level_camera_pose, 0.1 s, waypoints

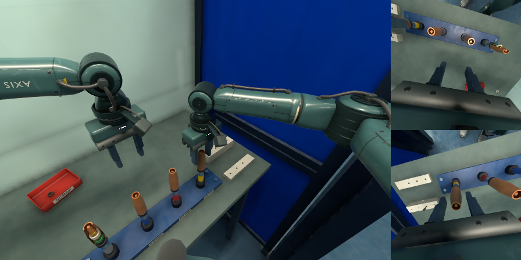R 20 419 376, 0 100 -1, -75 0 -66, 46. L -163 329 295, 0 100 0, -75 0 -66, 46. Base. Camera 596, 0 64 77, 100 0 0
R505605344500600499425500434046 L459582324500600500425500434046 B500500500

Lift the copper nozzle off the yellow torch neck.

R505610344500600501425501434046 L459582324500600501426500433046
